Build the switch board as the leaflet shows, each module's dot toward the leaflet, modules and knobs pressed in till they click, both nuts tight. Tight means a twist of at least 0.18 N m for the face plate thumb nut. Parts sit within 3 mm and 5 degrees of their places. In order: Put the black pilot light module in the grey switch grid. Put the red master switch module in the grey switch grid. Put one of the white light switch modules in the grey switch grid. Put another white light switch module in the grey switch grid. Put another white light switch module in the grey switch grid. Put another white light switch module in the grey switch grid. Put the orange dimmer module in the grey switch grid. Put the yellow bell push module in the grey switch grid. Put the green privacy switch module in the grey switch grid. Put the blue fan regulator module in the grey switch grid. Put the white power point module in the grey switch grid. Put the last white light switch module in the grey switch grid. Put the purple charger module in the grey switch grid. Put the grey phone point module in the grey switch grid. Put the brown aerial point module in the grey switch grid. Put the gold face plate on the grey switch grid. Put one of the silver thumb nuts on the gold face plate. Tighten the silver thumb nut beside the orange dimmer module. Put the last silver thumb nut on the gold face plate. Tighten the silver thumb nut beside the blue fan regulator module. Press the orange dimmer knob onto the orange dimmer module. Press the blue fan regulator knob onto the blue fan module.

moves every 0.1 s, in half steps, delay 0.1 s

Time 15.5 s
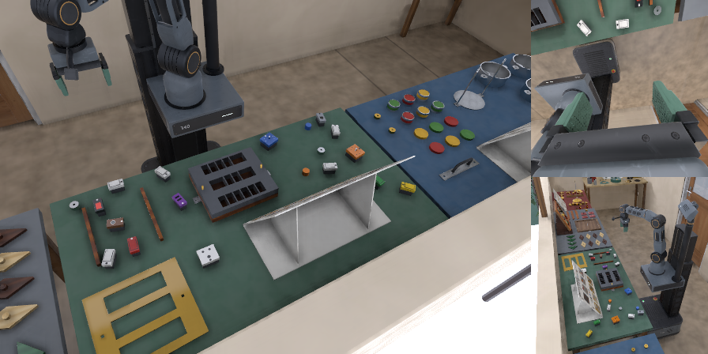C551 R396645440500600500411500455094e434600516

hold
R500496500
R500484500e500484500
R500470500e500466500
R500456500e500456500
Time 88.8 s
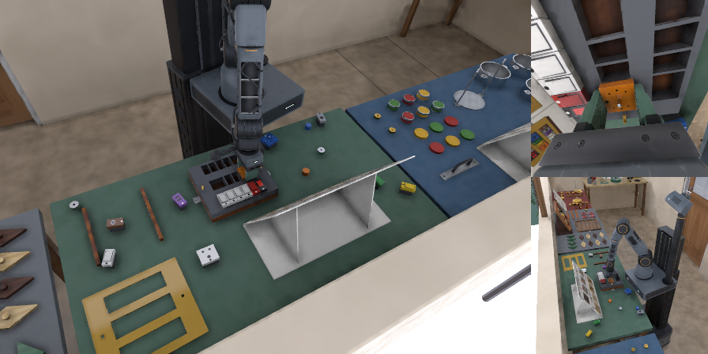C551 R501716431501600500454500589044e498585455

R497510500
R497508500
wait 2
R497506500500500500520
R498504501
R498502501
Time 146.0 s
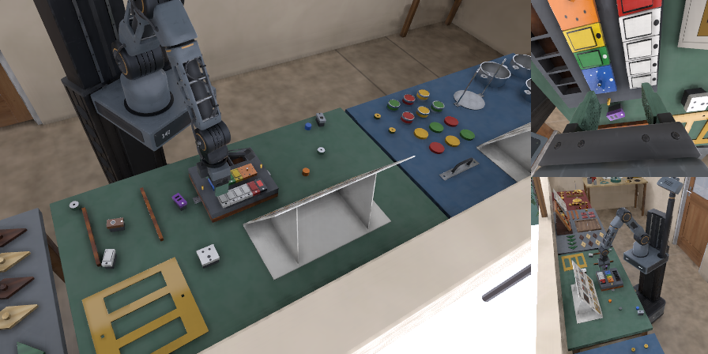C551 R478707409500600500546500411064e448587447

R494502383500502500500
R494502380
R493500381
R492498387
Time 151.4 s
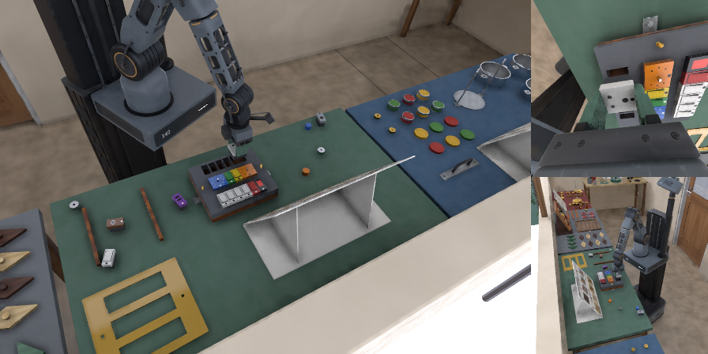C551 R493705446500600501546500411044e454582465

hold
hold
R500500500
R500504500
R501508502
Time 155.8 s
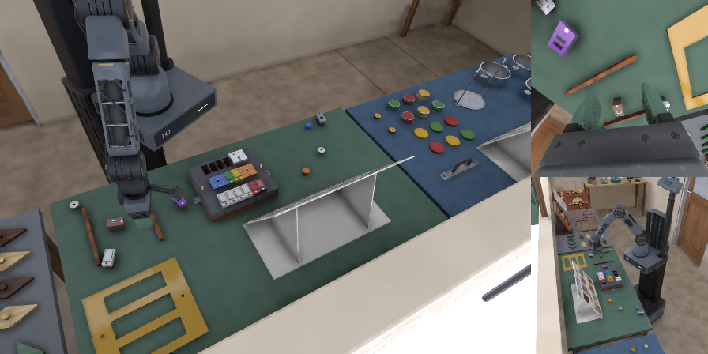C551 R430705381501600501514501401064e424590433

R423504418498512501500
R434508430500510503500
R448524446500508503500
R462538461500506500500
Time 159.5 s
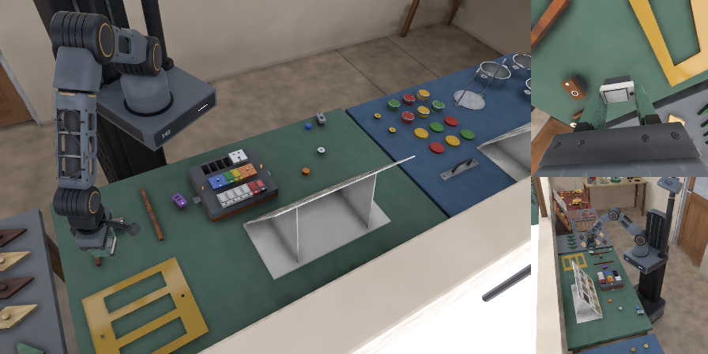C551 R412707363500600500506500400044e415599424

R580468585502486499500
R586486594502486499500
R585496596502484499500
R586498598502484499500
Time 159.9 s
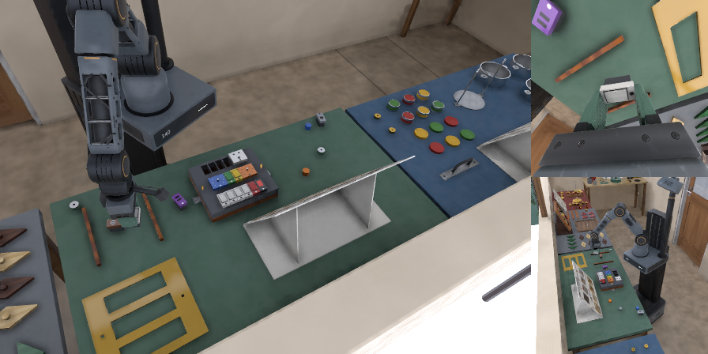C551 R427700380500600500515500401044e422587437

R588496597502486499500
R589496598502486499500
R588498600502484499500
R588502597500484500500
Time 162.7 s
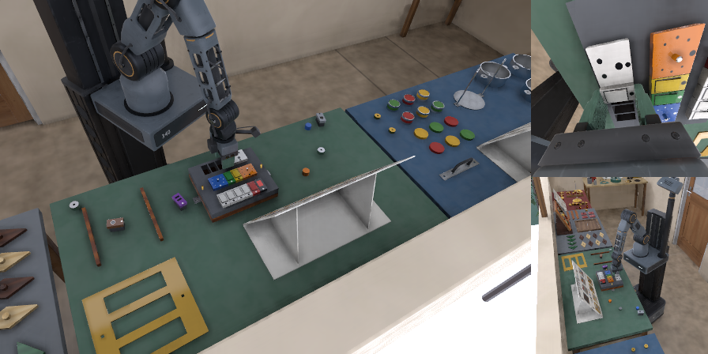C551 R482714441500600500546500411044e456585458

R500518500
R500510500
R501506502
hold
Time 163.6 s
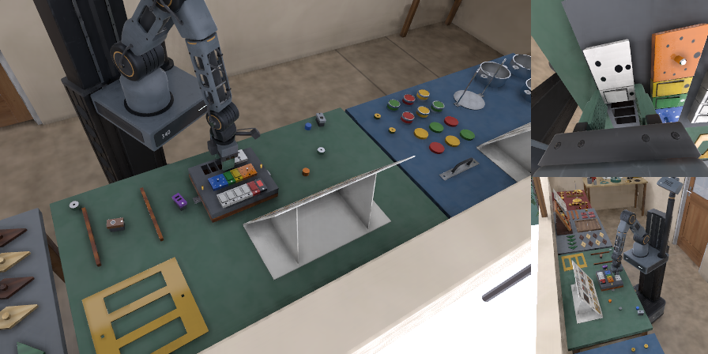C551 R482716441500600501546500411049e457587457

hold
R500496500
R500484500
R500472500
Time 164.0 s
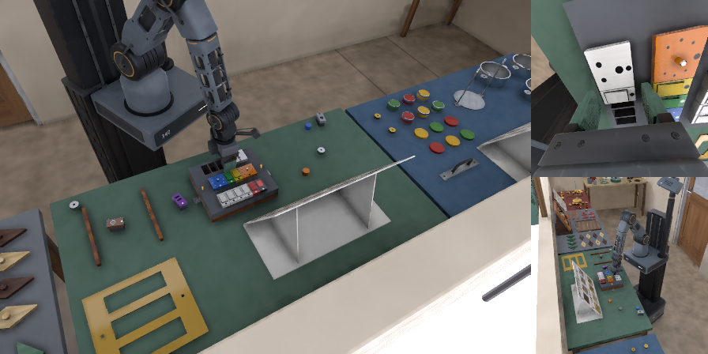C551 R482716441500600501546500411064e457587457

R497458500
R492452493500498500500
R481462477500496500500
R465478459500492500500
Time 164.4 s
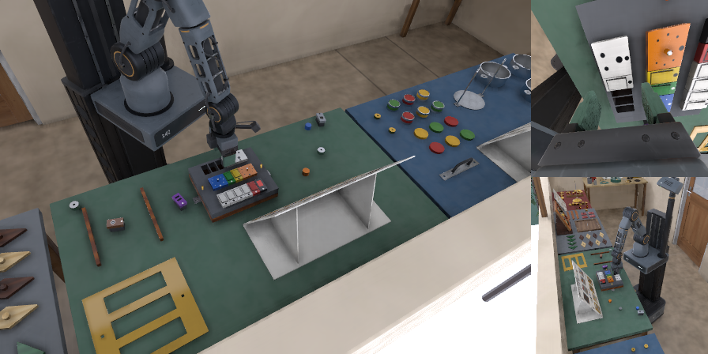C551 R482707440500600500547500412064e451582461

R444492437500488500500
R429498420500486500500
R418500409500484500500
R413502405498484501500
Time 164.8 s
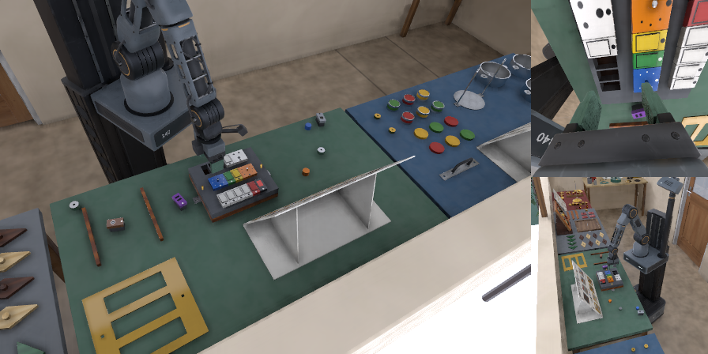C551 R471704428501600501553500415064e443580457

R417504414498484501500
R430508427498486501500
R446522443498490501500
R462536458498492501500
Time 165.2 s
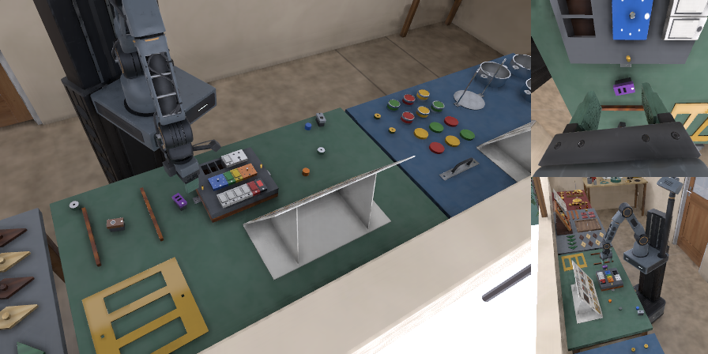C551 R454705410501600501563500422064e435582448

R477544475
R489542488
R495530496
R499518498
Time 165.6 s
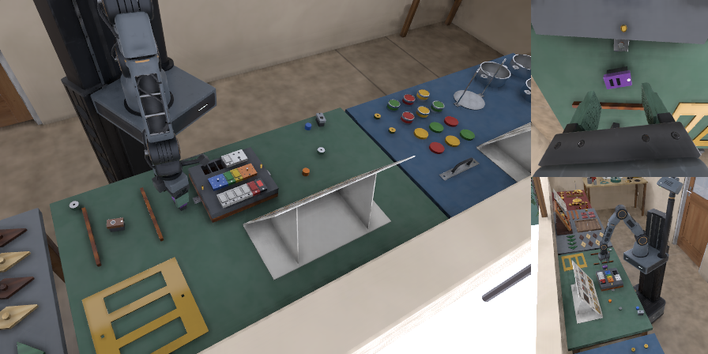C551 R448713404501600501566500425064e435588439

R500508500
R500502500500498500500
hold
R500500500
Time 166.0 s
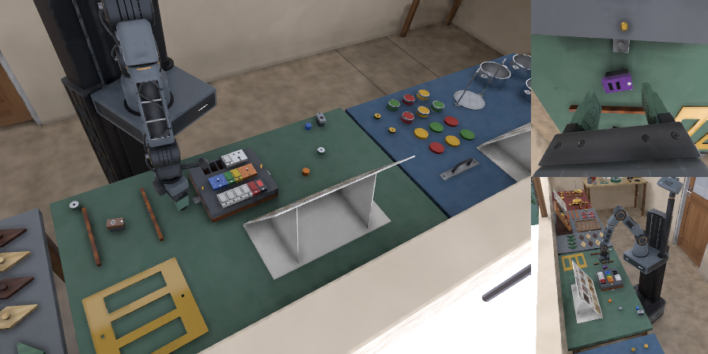C551 R448716404500600500566500425064e436589437

R500502500
R501510502
R501518502
R501520502
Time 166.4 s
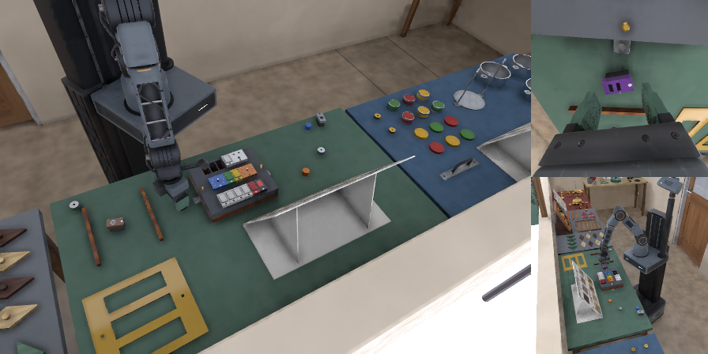C551 R448717404500600500566500425064e436590436

R501520502
R500516503
hold
R500502500
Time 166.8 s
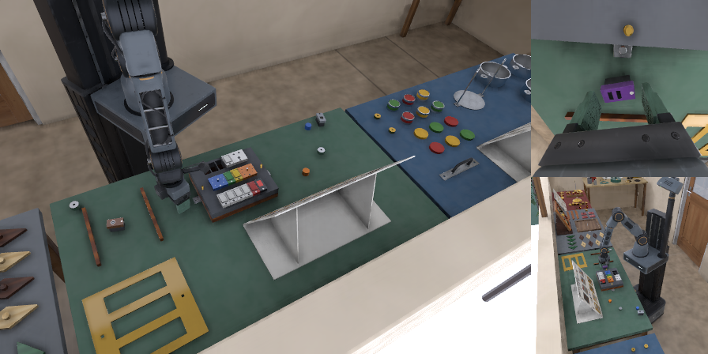C551 R448721404500600500566500425064e437592433

R500502500
hold
hold
R500500500500500500472
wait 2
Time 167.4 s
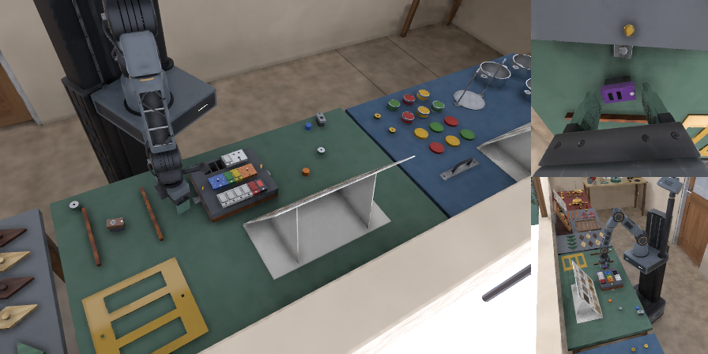C551 R448721404500600500566500425064e437593433

hold
hold
hold
hold
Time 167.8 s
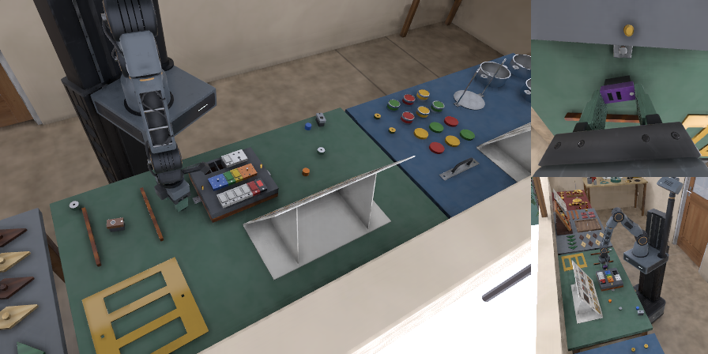C551 R448721404500600500566500425044e437593433

hold
R500498500
R500486500
R501470502
R508448511500502500500
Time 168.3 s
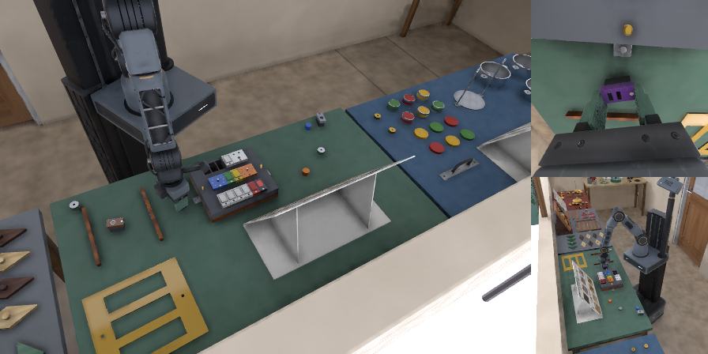C551 R448719404500600500566500425044e437592434

R518430524500504500500
R535424541500508500500
R552430561501512502500
R568448579501518502500
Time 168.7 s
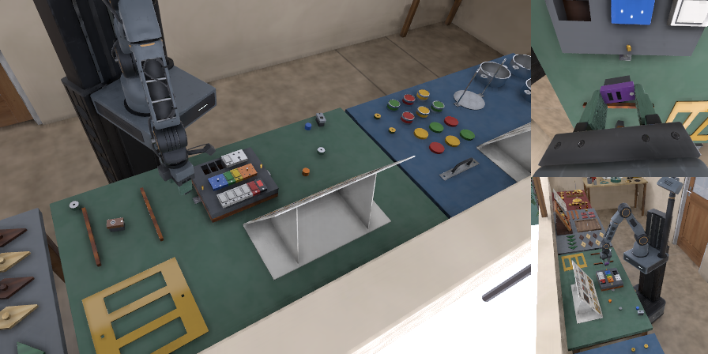C551 R454705411500600500563500422044e435583446

R578468589502520499500
R576486588502518499500
R569500578502516499500
R553512563502514499500
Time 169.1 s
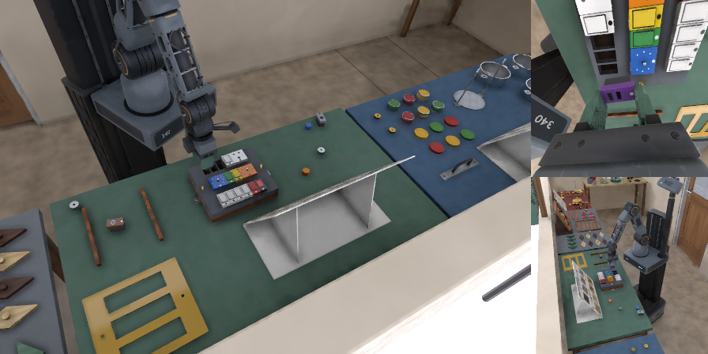C551 R469699429500600500552500415044e438577461

R537522547502510499500
R520524527502506499500
R509524513
R504518505
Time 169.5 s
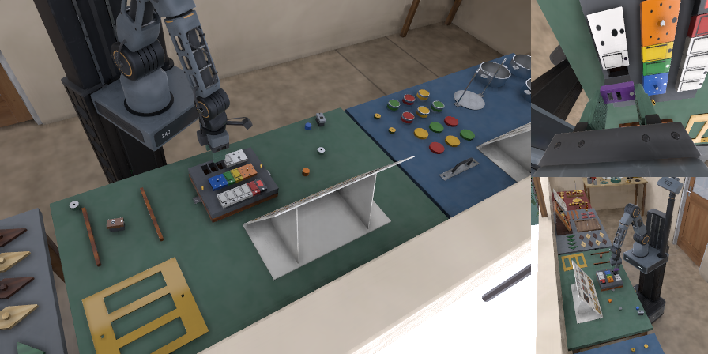C551 R476703437500600500546500411044e444578463

R501510502
R500504500
hold
hold
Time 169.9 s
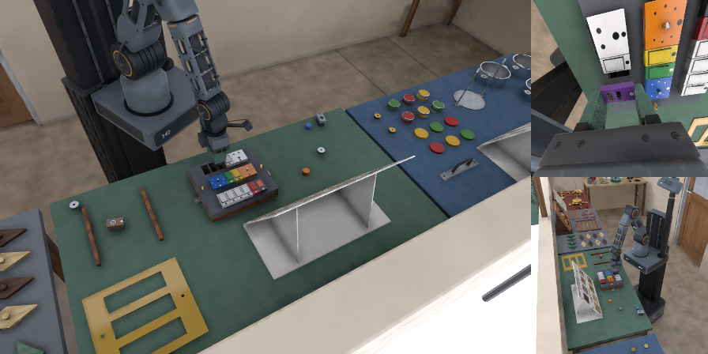C551 R476705438500600500546500411044e446580462

hold
R503506500500502500500
R506514501
R506522501
R501526502
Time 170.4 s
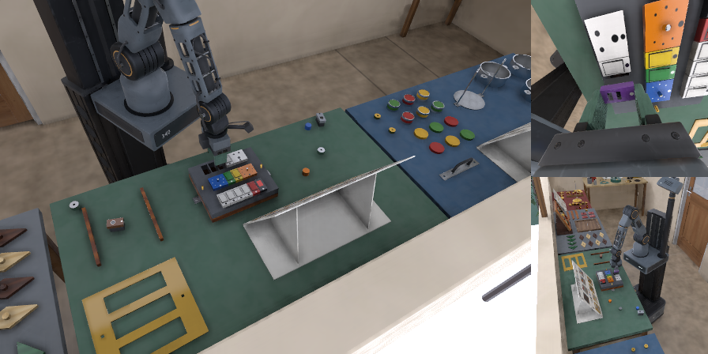C551 R477707438500600500545500411044e447580461

R501528502
R503528500
R503530500
R503528500
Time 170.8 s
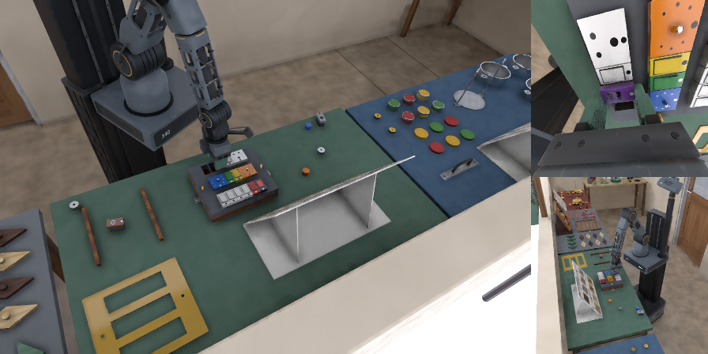C551 R477713438500600500546500411044e452584457

R503522500
R503518500
R503510500
R503506500
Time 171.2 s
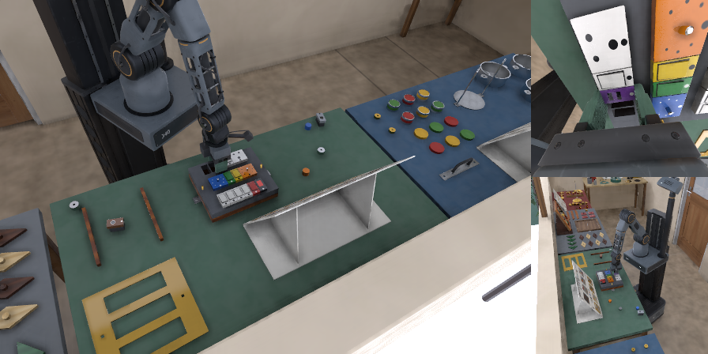C551 R477716438500600500546500411044e455586455

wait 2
R503502500500500500520
hold
R503500500
hold
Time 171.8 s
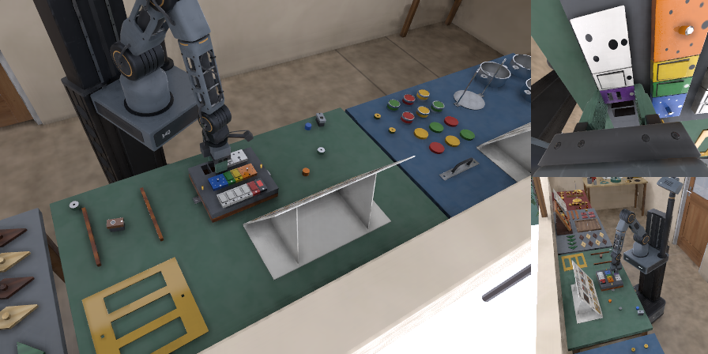C551 R477716438500600500546500411044e454586455

hold
R500498500
R500486500
R500474500
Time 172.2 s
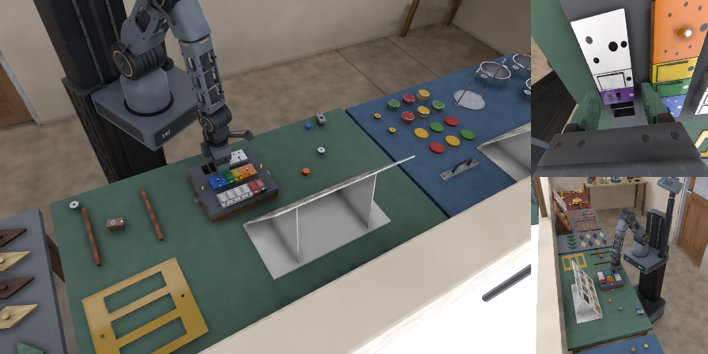C551 R477715438500600500546500411064e455586455

R501464502
R508462504
R523472515500502500500
R543486528500504500500
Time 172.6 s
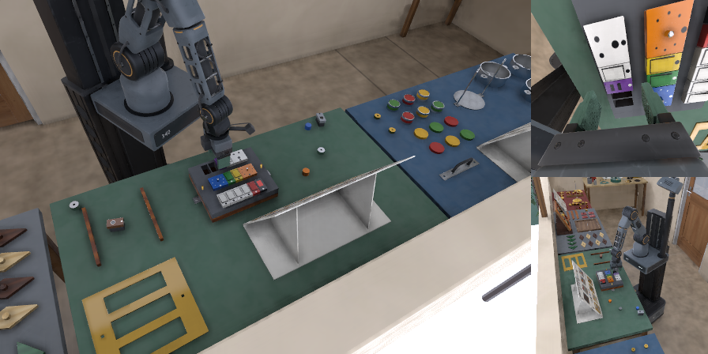C551 R478708439500600500545500411064e450582460

R565494544500506500500
R582498559500506500500
R597498565502506499500
R604500568502508499500
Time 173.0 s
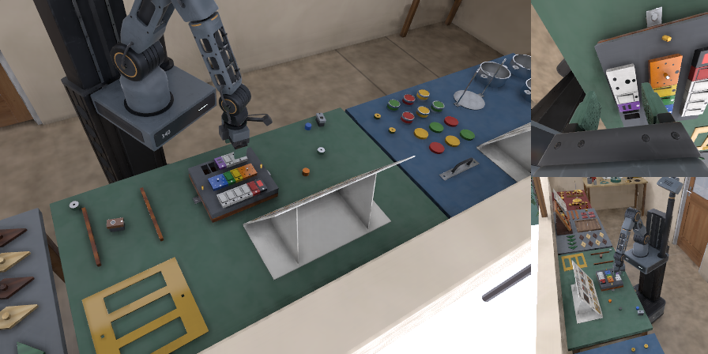C551 R493706449500600500542500409064e454582466

R606500571502508499500
R605500577502508499500
R605500577502508499500
R605500577500508500500
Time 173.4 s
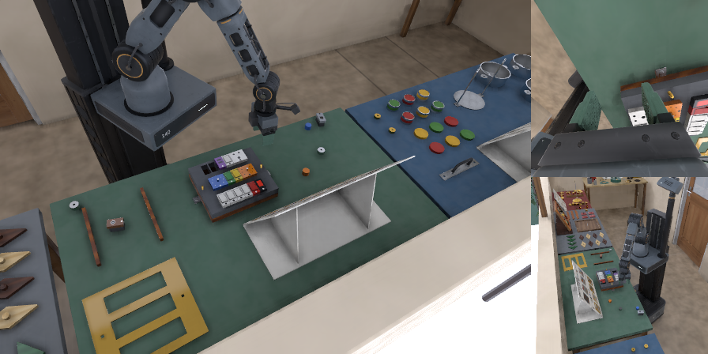C551 R516706464500600500536500407064e465587473

R608500577500508500500
R610500576502508499500
R609502574502508499500
R606500574502508499500
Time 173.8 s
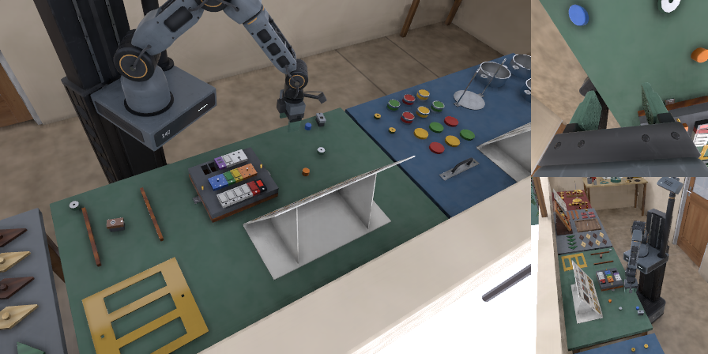C551 R538706481500600500531500405064e476596481

R607500575502506499500
R604502575502506499500
R593504566502508499500
R580508555
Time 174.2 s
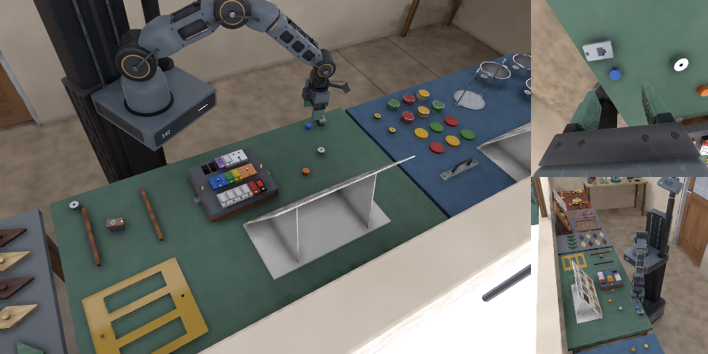C551 R560706497500600500526500403064e487611489

R561518540500504497500
R543530528
R525534517502502499500
R510532507
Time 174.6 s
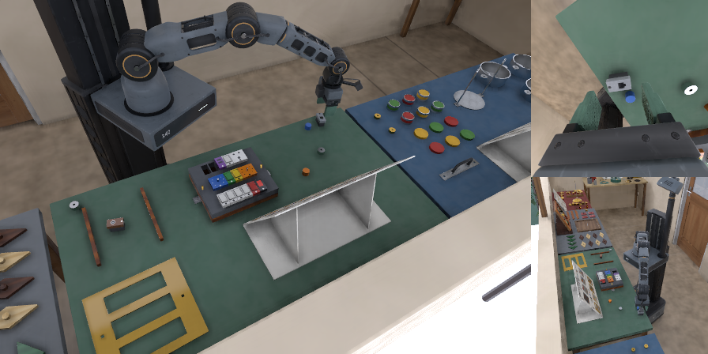C551 R572711505500600500523500403064e493628494

R503524500
R500514500
R500506500
hold
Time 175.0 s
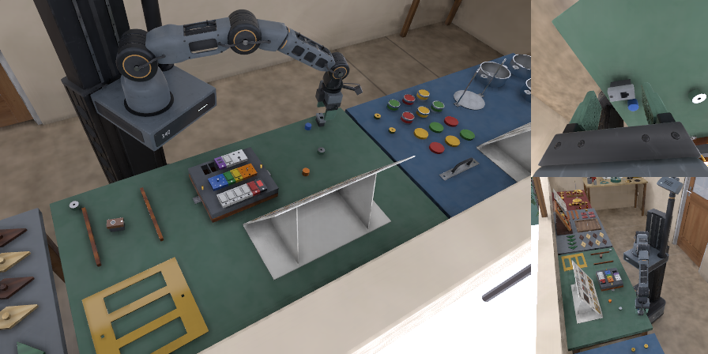C551 R573715506500600501523501403064e495633494

hold
R497510500
R496520498
R494526499
R496524498
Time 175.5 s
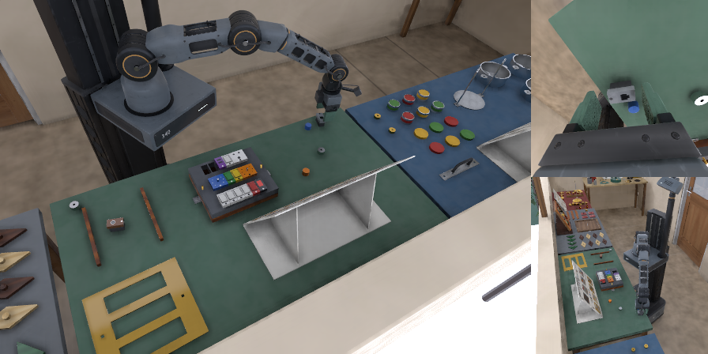C551 R572717506500600501523501403064e495634494

R499518498
R500510500
R500504500
hold
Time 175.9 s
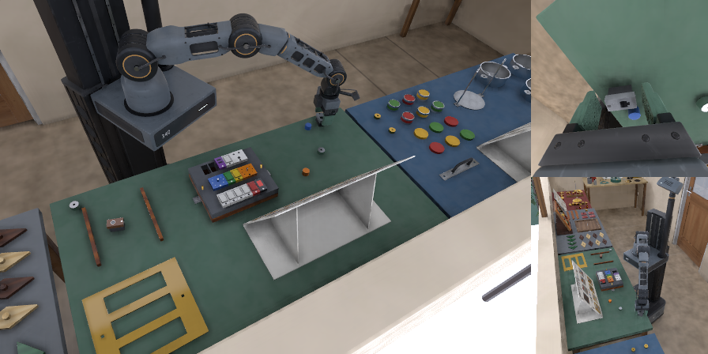C551 R572721505500600501523501403064e495636494

hold
R500500500500500500472
hold
hold
hold
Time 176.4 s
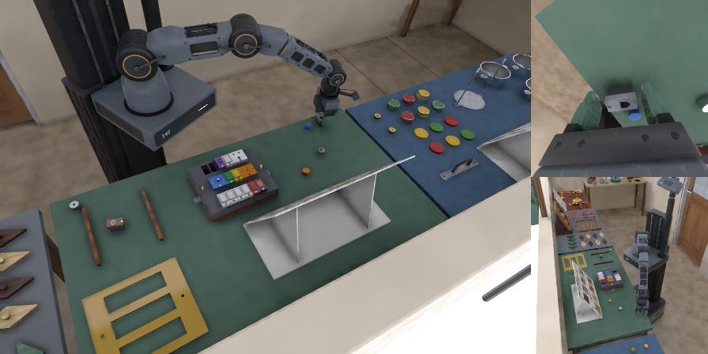C551 R572721505500600501523501403058e495636494

hold
hold
R500492500
R500480500
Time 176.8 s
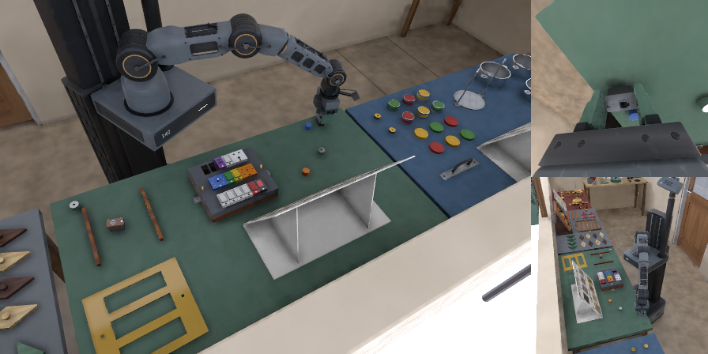C551 R572721505500600501523501403044e495636494

R495460496500504500500
R485440489500512500500
R468428476500526500500
R447432465498542501500
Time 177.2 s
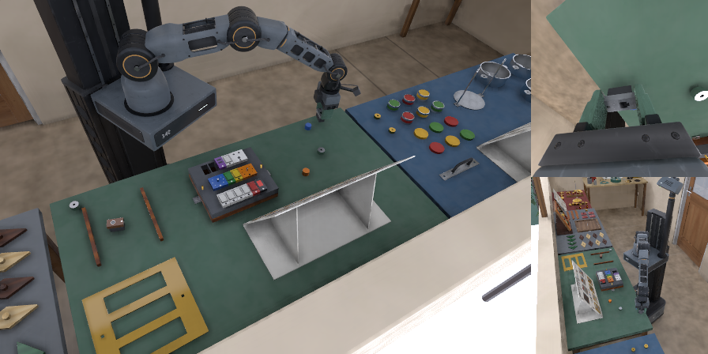C551 R570714504501600501519501402044e493628494

R426446450500560503500
R410462434501576502500
R401478426501584502500
R397494424501586502500
